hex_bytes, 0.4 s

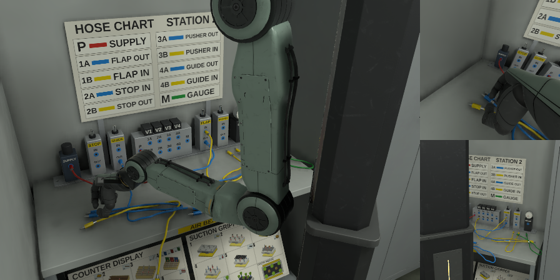R -332 688 865, -35 92 -14, -52 -7 85, 5, tips 22 39 129, 24 74 131, 8 52 90, -13 49 79. Base. Camera 733, 0 46 89, 100 0 0

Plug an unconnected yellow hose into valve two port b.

8547F38D986B7457F3F45800800800800800800800800800800800800800800800
